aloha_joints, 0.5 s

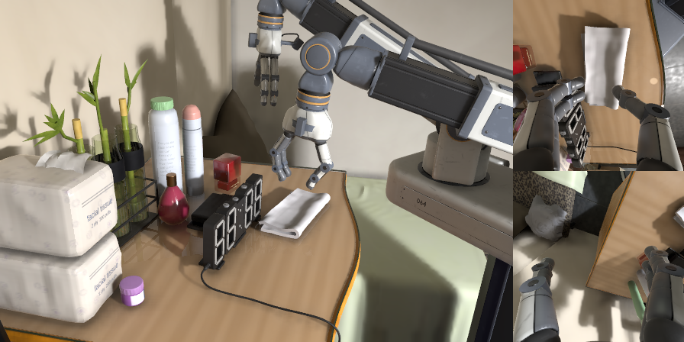R joints 57 120 77 0 -114 -124, 300 -554 185, 6 -8 -99, 39 92 -6, 126, tips 0 -75 146, 12 74 147, -12 74 147. L joints -51 105 134 1 -98 -11, 402 -276 86, 6 -11 -99, -45 88 -13, 39, tips 0 29 146, 12 -27 147, -12 -28 147. Torso joints 673. Camera 929 377 476, -50 -76 -41, -84 55 1
[-0.893, 1.838, 0.134, 0.023, -1.706, -0.201, 0.31, 0.000, 0.029, 0.146, 0.012, -0.027, 0.147, -0.012, -0.028, 0.147, 0.992, 2.088, 0.077, 0.000, -1.986, -2.166, 1.00, 0.000, -0.075, 0.146, 0.012, 0.074, 0.147, -0.012, 0.074, 0.147, 0.673]

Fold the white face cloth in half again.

[-0.794, 1.824, 0.159, 0.087, -1.778, -1.127, 0.31, 0.000, 0.029, 0.146, 0.012, -0.028, 0.147, -0.012, -0.027, 0.146, 0.992, 2.089, 0.077, 0.000, -1.986, -2.166, 1.00, 0.000, -0.075, 0.146, 0.012, 0.074, 0.147, -0.012, 0.074, 0.147, 0.673]
